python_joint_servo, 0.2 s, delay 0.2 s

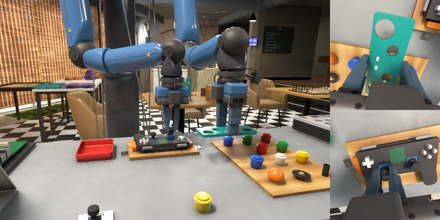R joints -41 0 98 0 -98 56, 347 19 79, 0 -1 -100, -26 -97 1, 16. L joints -13 9 91 0 -100 -92, 481 122 101, 0 0 -100, -96 26 0, 57. Torso joints 845. Base. Camera 902 -293 275, -86 45 -22, 46 89 1
right.servo_j([-0.724, -0.002, 1.707, -0.005, -1.708, 0.985])
right.gripper.move(0.016)
left.servo_j([-0.229, 0.151, 1.593, 0.003, -1.739, -1.609])
left.gripper.move(0.057)
torso.move(0.845)
base.move(0.000, 0.000, 0.000)

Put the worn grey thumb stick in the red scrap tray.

right.servo_j([-0.636, -0.119, 1.919, -0.004, -1.801, 0.898])
right.gripper.move(0.000)
left.servo_j([-0.230, 0.151, 1.594, 0.002, -1.740, -1.608])
left.gripper.move(0.047)
base.move(0.000, 0.000, 0.001)
